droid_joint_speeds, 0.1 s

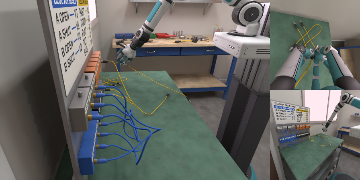R joints 9 51 98 55 -15 68, 748 -160 158, 59 -31 -74, -64 -74 -21, 4, tips 0 -8 141, 8 -3 140, 5 7 139, -4 13 143, -11 -9 142. Torso joints 850. Base. Camera 638 1001 520, 1 -90 -45, -100 -1 1

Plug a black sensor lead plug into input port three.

[0.21, 0.03, -0.14, -0.10, 0.15, -0.08, 0.95, 0.000, 0.000, 0.000, 0.000, 0.000, 0.000, 0.000, 0.000, 0.000, 0.000, 0.000, 0.000, 0.000, 0.000, 0.000, 0.000, 0.000, 0.000, 0.00]
